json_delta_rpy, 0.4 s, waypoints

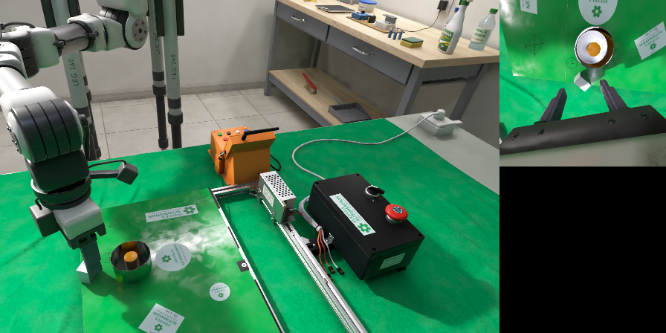R 860 -159 834, 0 0 -100, 93 35 0, 63. Camera 1271 -94 1279, -72 37 -59, 40 91 9

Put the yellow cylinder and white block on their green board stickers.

{"arm": {"position": {"x": -0.3, "y": -0.5, "z": -4.3}, "rotation": {"roll": 0.0, "pitch": 0.1, "yaw": -27.5}}}
